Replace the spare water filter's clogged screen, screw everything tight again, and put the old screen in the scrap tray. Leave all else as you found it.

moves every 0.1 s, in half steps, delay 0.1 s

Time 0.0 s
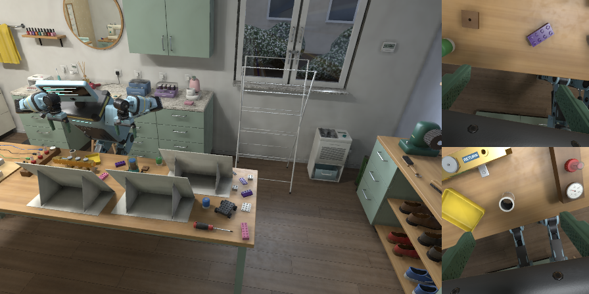C531 R245707639500600500403500525110e177676667 L354708630500600500403500525110e389678694

hold
B500501500
B500503500
B500506500
B499509500
B499512500
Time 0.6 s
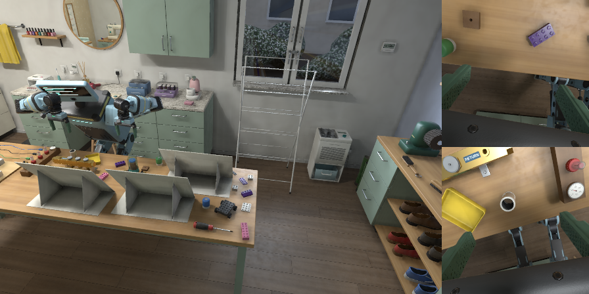C531 R247707639500600500403500525110e180676666 L355708630500600500403500525110e391678694

B499515500
B499518500
B499521500
B499523501
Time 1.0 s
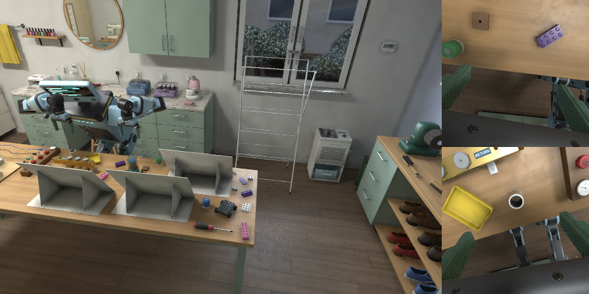C531 R254707637500600500403500525110e187676665 L362708628500600500403500525110e399678692

B499525501
B498528500
B498530500
B498532500
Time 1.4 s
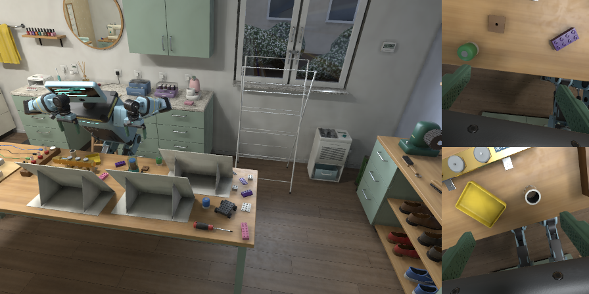C531 R263707636500600500403500524110e195676663 L372708627500600500403500525110e407678691

B498533500
B498535500
B498537501
B498538501
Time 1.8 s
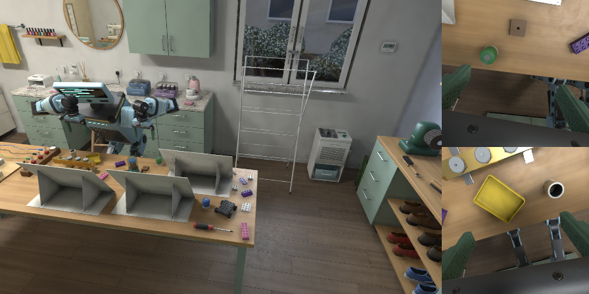C531 R279707633500600500403500524110e213676660 L388708624500600500403500525110e425678688

B498539500
B498539500
B498540500
B498540501
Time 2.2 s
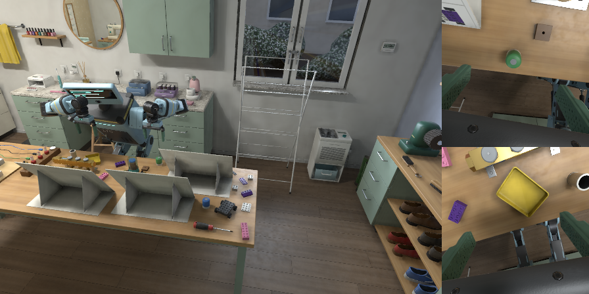C531 R296707629500600500403500524110e230676656 L405708620500600500403500525110e442678685

B498540501
B498540500
B498539500
B498539500
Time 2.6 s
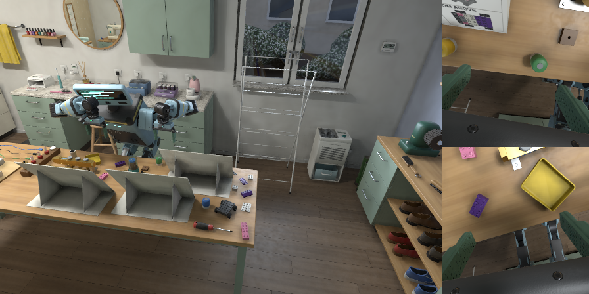C531 R311707626500600500403500524110e243676654 L420708618500600500403500524110e455678682

B497538501
B497537500
B498535500
B499533500
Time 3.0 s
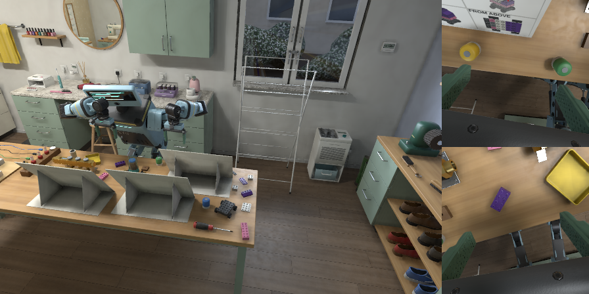C531 R328707623500600500403500524110e259676651 L436708615500600500403500524110e471678679

B499532501
B498530501
B498528500
B498526500
